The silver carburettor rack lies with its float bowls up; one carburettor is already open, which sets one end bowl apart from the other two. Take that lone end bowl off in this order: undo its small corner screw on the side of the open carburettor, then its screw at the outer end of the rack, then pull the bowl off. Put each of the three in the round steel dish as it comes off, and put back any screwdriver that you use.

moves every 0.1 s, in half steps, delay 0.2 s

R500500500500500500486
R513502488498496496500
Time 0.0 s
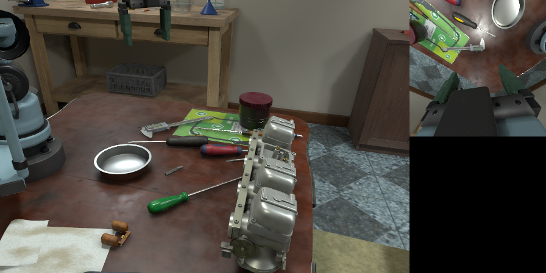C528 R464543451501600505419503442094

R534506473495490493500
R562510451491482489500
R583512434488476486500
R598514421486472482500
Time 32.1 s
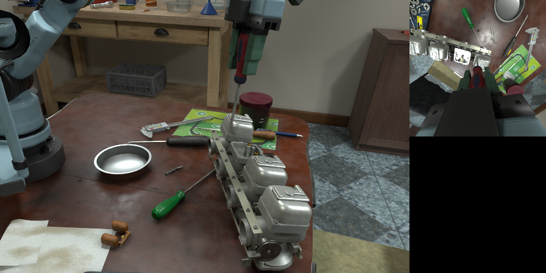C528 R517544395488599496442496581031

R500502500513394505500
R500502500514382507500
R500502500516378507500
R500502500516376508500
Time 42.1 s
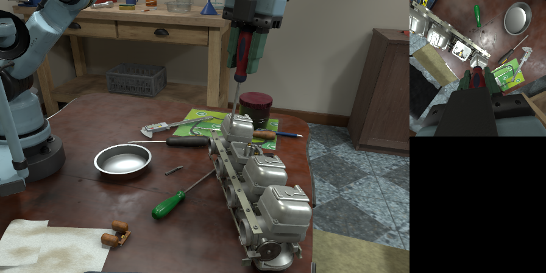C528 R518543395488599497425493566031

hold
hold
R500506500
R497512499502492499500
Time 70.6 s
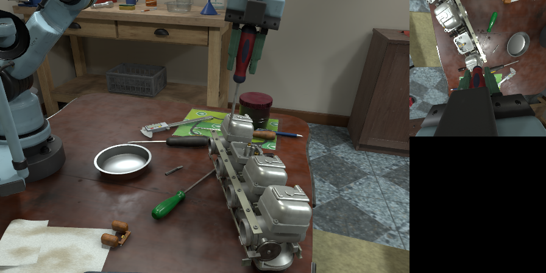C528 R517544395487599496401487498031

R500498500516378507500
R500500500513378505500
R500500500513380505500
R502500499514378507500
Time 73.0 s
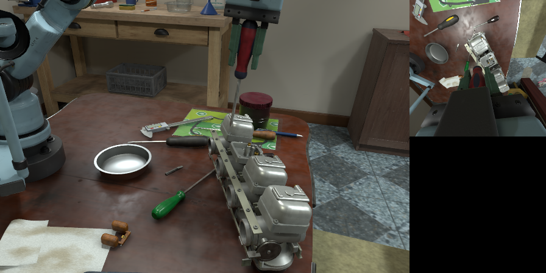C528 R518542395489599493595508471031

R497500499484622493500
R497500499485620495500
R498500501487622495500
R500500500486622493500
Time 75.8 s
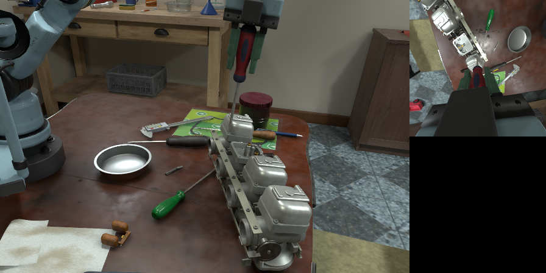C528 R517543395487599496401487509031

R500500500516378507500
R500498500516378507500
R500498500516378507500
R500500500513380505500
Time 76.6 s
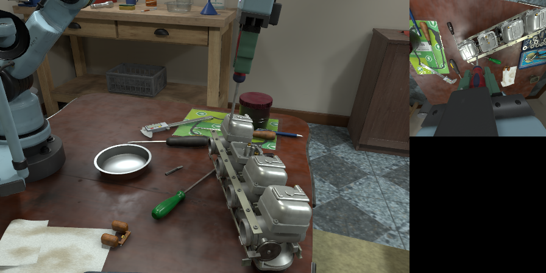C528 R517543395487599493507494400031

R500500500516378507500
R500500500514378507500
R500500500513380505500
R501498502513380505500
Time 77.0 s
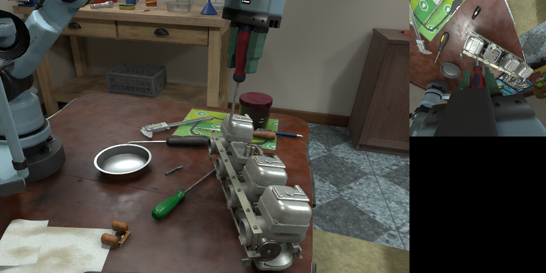C528 R517543395488599494581506442031

R500498500516380507500
R501498502516378507500
R500500500513388505500
R500500500508426503500
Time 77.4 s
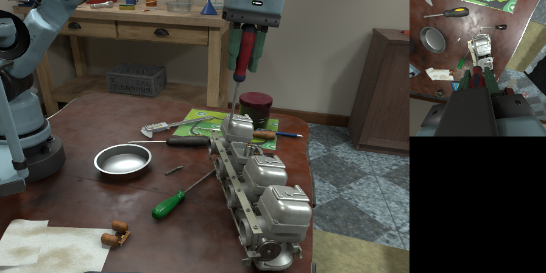C528 R517543395489599494597512523031

R500500500503470501500
hold
hold
R503492501
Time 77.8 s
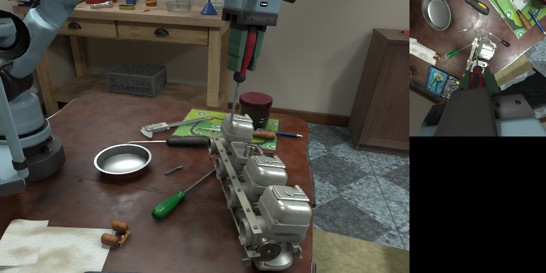C528 R517543395490599494577511563031

R503486501500508500500
R502488499495546498500
R500494500490590496500
R500498500487614495500
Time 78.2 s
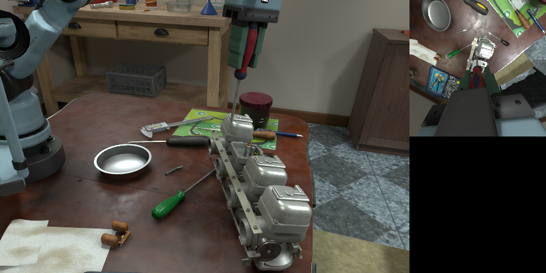C528 R518542396490599495580511558031

R500500500486622493500
R499500498486622493500
R499500498484620493500
R499500498485620495500
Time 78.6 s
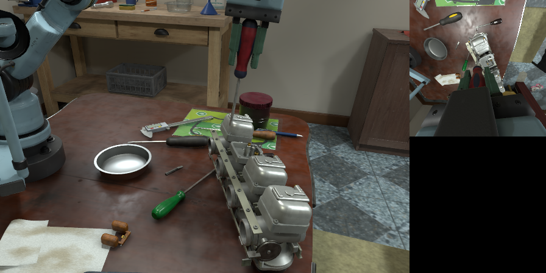C528 R518541395490599494598509482031

R500500500487622495500
R500498500486622493500
R498498501486620493500
R498500501487620495500
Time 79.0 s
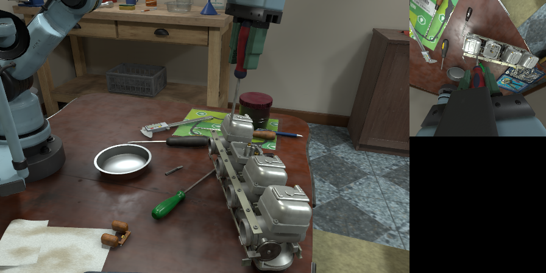C528 R518541395488599493550500413031

R498500501487622495500
R500500500485622495500
R500500500484622493500
R500500500486622493500
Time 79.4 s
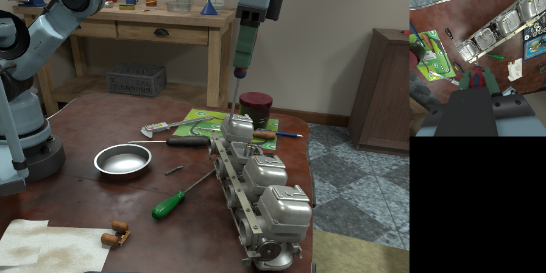C528 R517541395487599494467490406031

R498498501486622493500
R501500502486620493500
R501500502484622493500
R500500500484620493500
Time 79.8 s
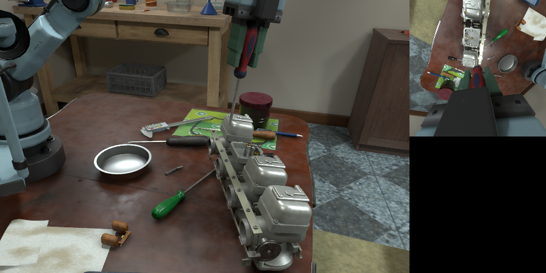C528 R517541395487599496412486455031

R500498500487622495500
R500498500486622493500
R501500502487614495500
R501500502492574497500
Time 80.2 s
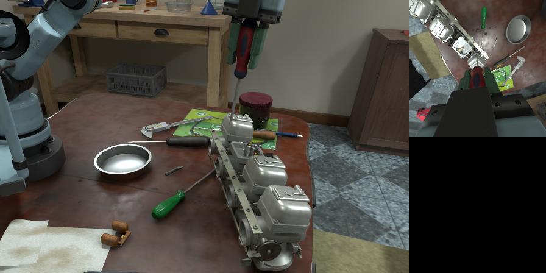C528 R518541396488599497413491549031

hold
hold
R500500500498500501500
hold
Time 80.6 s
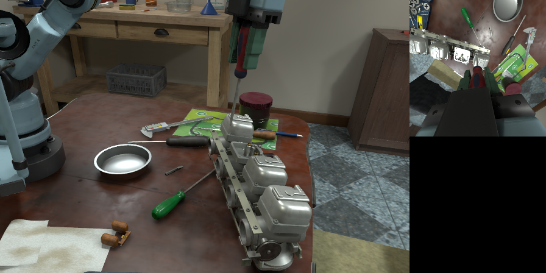C528 R518541396488599497442495581031

hold
R497506499
R497512499502492499500
R497510499507452501500
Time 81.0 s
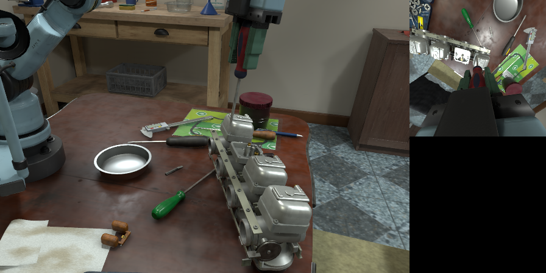C528 R518542396488599497442496581031

R498504501510408504500
R500500500513384505500
R500500500514382507500
R499500498514380507500
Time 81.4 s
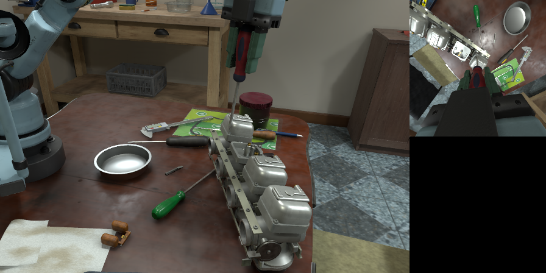C528 R517543396488599497413491549031

R499500498514380507500
R500498500516378507500
R500498500516378507500
R500500500516378507500
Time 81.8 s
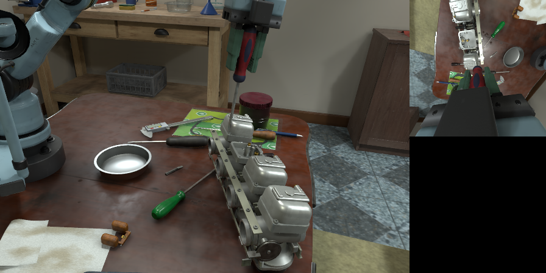C528 R517543395486599495407486467031

R500500500513378505500
R500500500513380505500
R502500499514380507500
R502500499514378507500
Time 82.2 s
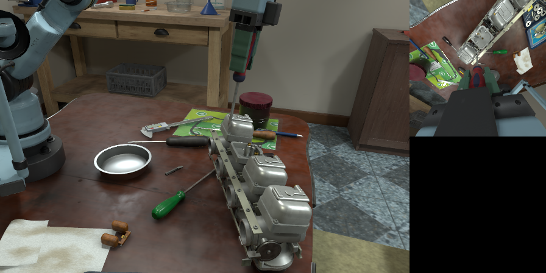C528 R517543395487599494466490407031

R500498500514378507500
R500498500516380507500
R500500500516380507500
R500500500513380505500
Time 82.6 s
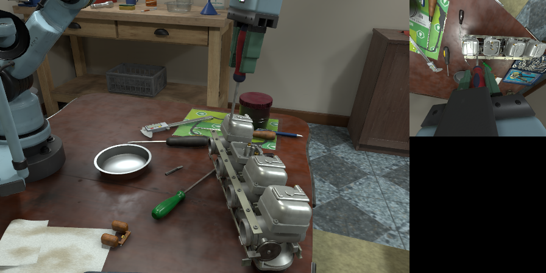C528 R517543395488599493549500413031

R500500500513378505500
R500498500514378507500
R500498500516380507500
R500500500516380507500
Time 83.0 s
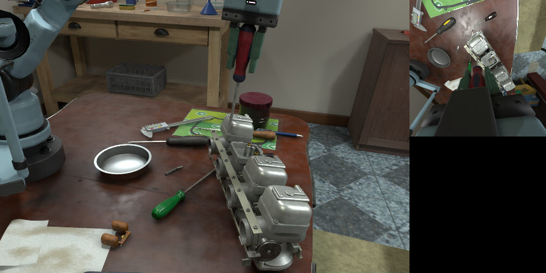C528 R517543395489599493598509481031

R500500500513386505500
R501500502508426503500
hold
hold
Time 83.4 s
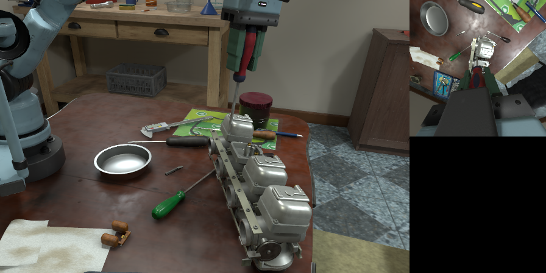C528 R517543395490599494581511558031

R500500500500500500500
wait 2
R502492499
R503484501500508500500
R502488499495546498500
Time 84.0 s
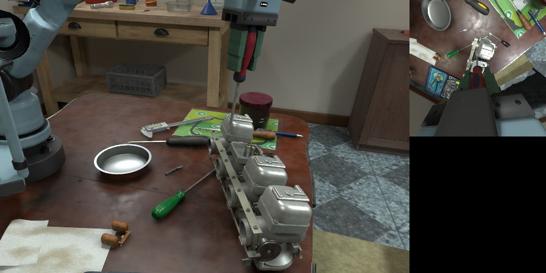C528 R517543396490599494577511562031

R500496500490590496500
R500500500486616493500
R500498500486620493500
R499498498487620495500
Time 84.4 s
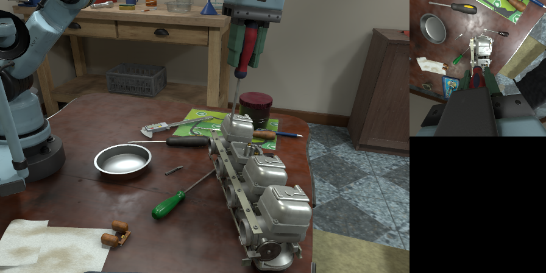C528 R518541396490599494596511525031

R499500498485620495500
R499500498485620495500
R500500500484620493500
R498500501486622493500
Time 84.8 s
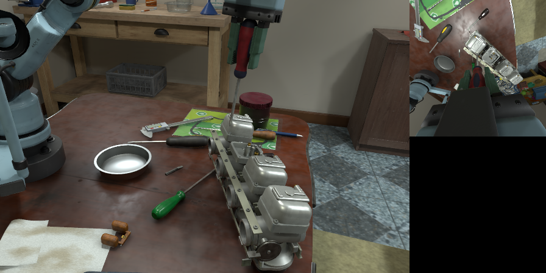C528 R518541395488599493582505442031

R498500501486622493500
R499498498487622495500
R500498500487622495500
R498500501484622493500
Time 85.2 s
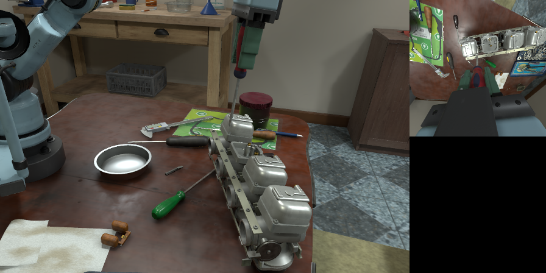C528 R517541395487599494510495401031

R498500501484620493500
R501500502486620493500
R501500502486620493500
R501500502486622493500
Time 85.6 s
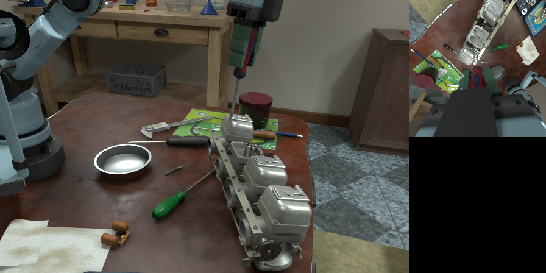C528 R517541395486599495431487429031

R500498500487620495500
R500498500487622495500
R500500500484622493500
R501500502484622493500
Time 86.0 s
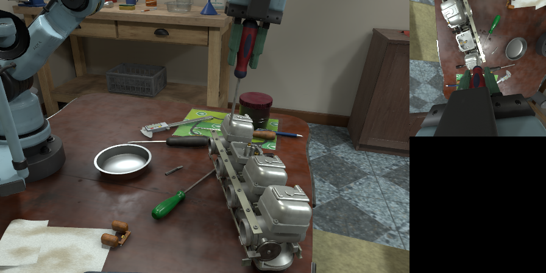C528 R517541396487599497401487507031

R501500502487614495500
R500500500492574497500
hold
R500498500
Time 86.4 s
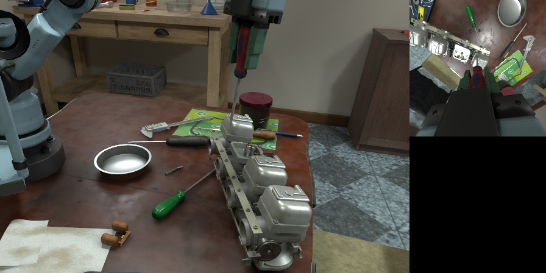C528 R518541396488599497437495578031

R500498500500500500500
hold
R500506500
R501514497497500499500
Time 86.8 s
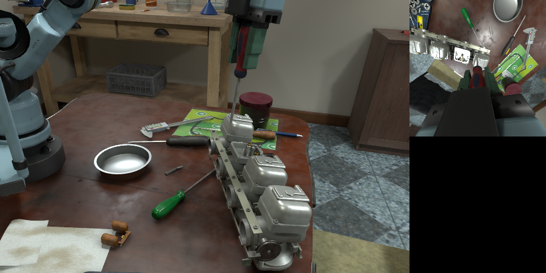C528 R518541396488599497442495581031

R500520496
R499520498
R497514499503476501500
R498506501508430503500
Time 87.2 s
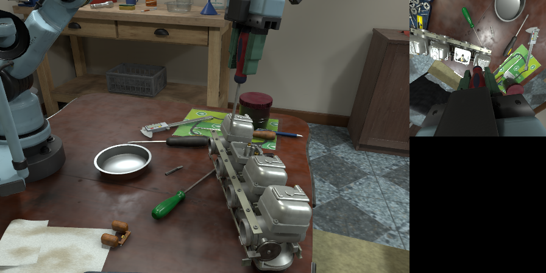C528 R518544395489599496442497581031

R499504498513392505500
R500504500514378507500
R500504500514378507500
R500504500514376507500
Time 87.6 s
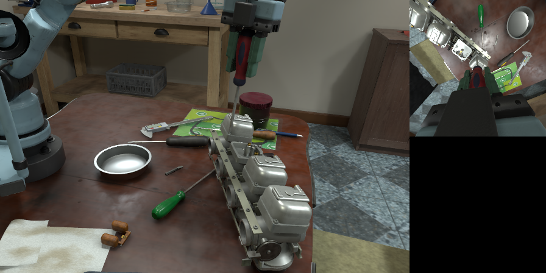C528 R517545395489599496409491541031

R499504498516378507500
R499504498516376507500
R500504500514378507500
R500504500514376507500
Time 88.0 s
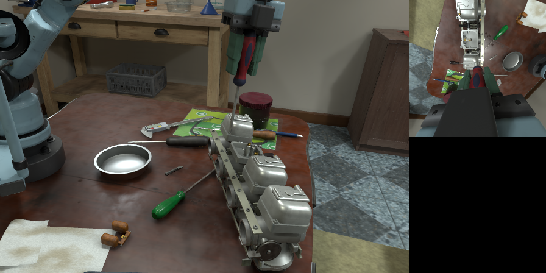C528 R517545395488599496411487457031

R500504500514378507500
R500504500514378507500
R500504500514376507500
R500504500514376507500
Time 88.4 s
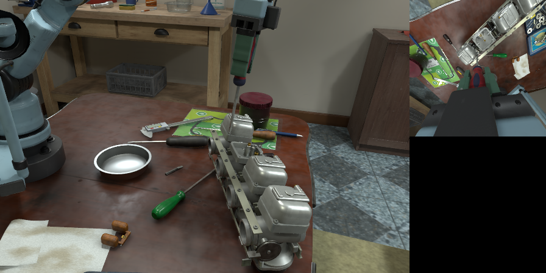C528 R517545395488599495475492404031

R500504500514376507500
R500504500514378507500
R500504500514378507500
R500504500514378507500
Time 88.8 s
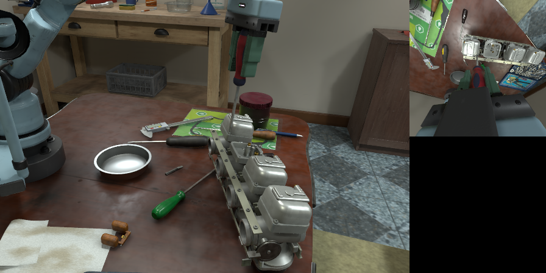C528 R517545395489599494558501418031

R500504500514378507500
R500504500514376507500
R500504500514376507500
R498504501514376507500
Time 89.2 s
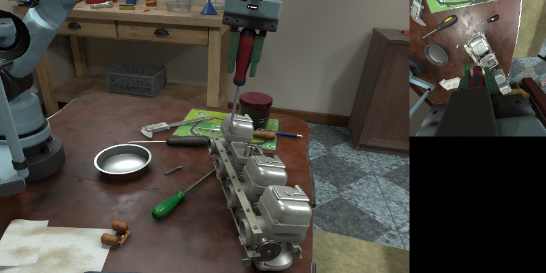C528 R518545395490599494599510491031

R498504501511404506500
R500504500506450504500
hold
hold
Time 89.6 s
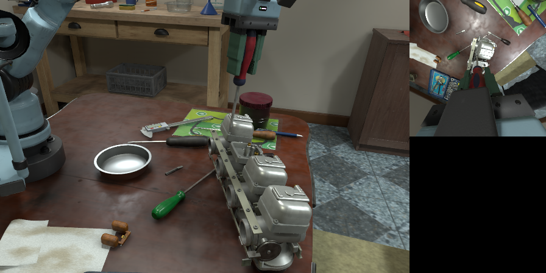C528 R517545395490599495579511560031

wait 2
R500498500
R503492501500506500500
R503490501495546498500
R500494500490592496500
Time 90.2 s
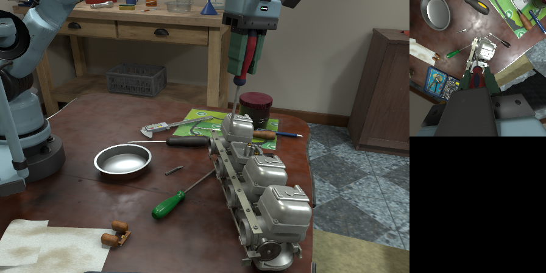C528 R518545395490599495577511562031

R500498500487616495500
R500500500487620495500
R500500500487620495500
R500498500485622495500
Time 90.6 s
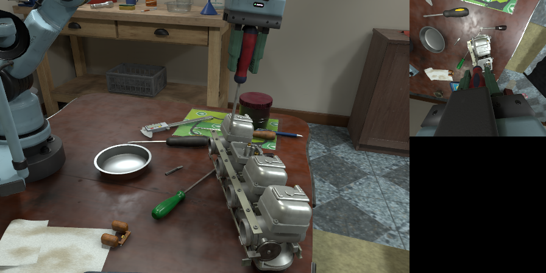C528 R518544395490599495599511504031

R500498500485620495500
R500500500486622493500
R499500498486622493500
R499500498487622495500
